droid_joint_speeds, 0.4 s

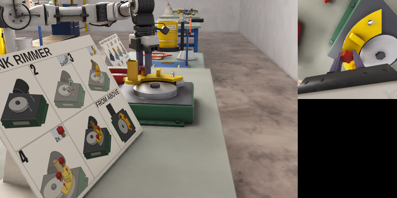R joints -32 89 82 93 -89 -98 72, 768 -132 114, 0 0 -100, 73 -68 0, 32. Torso joints 661. Base. Camera 929 -1251 369, -12 94 -31, 99 13 -1

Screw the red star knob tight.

[0.00, 0.00, 0.00, -0.01, 0.00, 0.00, 1.46, 0.80, 0.002, 0.000, 0.000, 0.000]
